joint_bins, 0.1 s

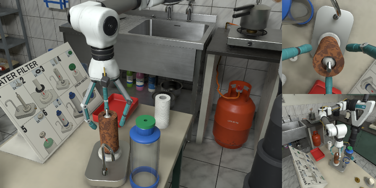R joints 83 10 -94 77 -96 83 -109, 511 96 162, 0 0 -100, 100 -6 0, 77, tips 0 -45 199, 39 22 200, -39 22 199. Torso joints 520. Camera 229 685 618, 25 -83 -49, -96 -29 0

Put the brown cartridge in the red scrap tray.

128 128 128 128 128 128 128 105 128 130 128 126 127 128 130 127 128 128
